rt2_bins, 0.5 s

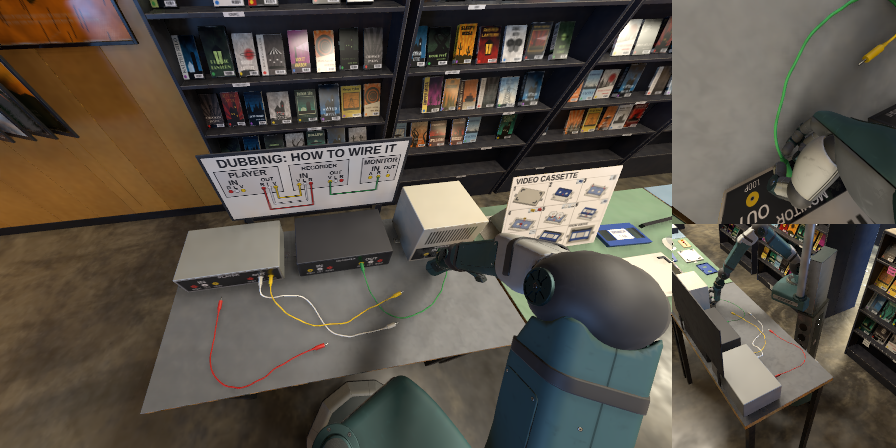R 525 363 35, 84 18 -52, -55 25 -80, 5, tips 18 32 106, 18 62 108, 7 43 74. Base. Head 57 51. Camera -19 237 750, 34 52 -78, 84 -54 0

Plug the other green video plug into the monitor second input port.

0 128 127 127 128 126 129 255 128 132 128 129 125 128 128 128 128 128 128 128 128 128
